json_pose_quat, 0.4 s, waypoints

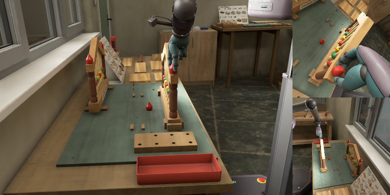R 452 26 266, 1 11 -99, 4 -99 -11, 22, tips 14 27 124, 24 65 126, 6 63 125, -10 42 56, -22 41 51. Base. Camera 583 987 510, -2 -94 -35, -100 3 -3
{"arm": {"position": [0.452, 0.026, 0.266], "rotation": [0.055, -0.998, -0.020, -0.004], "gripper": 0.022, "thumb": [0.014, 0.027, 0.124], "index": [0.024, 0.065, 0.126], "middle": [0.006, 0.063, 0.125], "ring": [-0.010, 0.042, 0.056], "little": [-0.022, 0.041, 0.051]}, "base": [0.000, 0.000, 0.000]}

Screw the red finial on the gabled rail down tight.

{"arm": {"rotation": [0.048, -0.880, 0.473, -0.022], "gripper": 0.007, "thumb": [0.019, 0.047, 0.118], "index": [0.022, 0.054, 0.123], "middle": [0.006, 0.056, 0.122], "ring": [-0.011, 0.042, 0.056], "little": [-0.021, 0.041, 0.051]}}
